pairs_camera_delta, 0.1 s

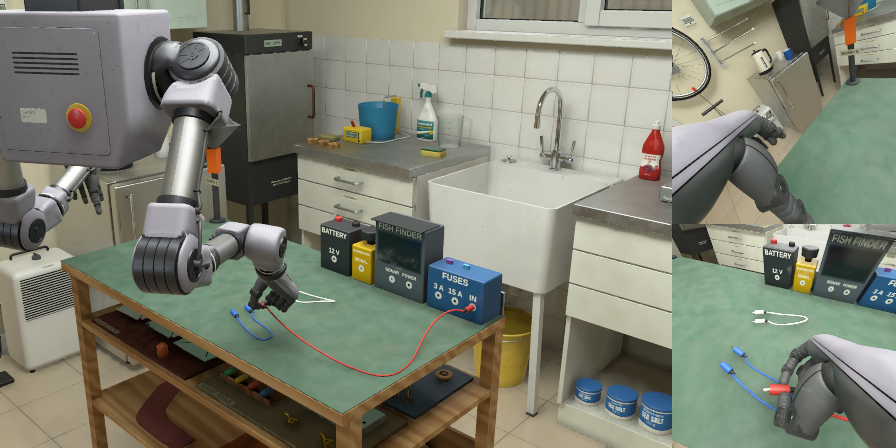R -167 188 1567, -48 79 40, 68 5 73, 1, tips 14 34 108, 22 55 109, 5 44 63, -12 42 56, -28 39 52. L -648 -54 1917, 15 91 38, 34 32 -89, 96, tips 15 12 123, 26 -105 124, 5 -106 125, -16 -106 122, -40 -102 103. Base. Camera 741, 0 -95 -32

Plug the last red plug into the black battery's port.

R: position x=+16 y=-44 z=+34 rotation rx=-5.5 ry=+6.8 rz=+9.6 grip=-1 thumb thumb_x=+2 thumb_y=+12 thumb_z=-5 index index_x=-1 index_y=-10 index_z=-6 middle middle_x=+0 middle_y=+0 middle_z=+0 ring ring_x=+0 ring_y=+0 ring_z=+0 little little_x=+0 little_y=+0 little_z=+0 | L: position x=+0 y=+0 z=+0 | base forward=+0 left=+0 turn_left=+0.0
